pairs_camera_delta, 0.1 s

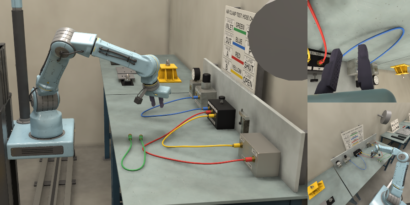R 4 4 1817, 15 77 62, -91 -14 39, 27. Base. Camera 1519, 2 -95 -30

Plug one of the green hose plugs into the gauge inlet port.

position x=-30 y=+16 z=-51 rotation rx=+0.7 ry=-9.1 rz=-2.8 | base forward=+0 left=+0 turn_left=+0.0
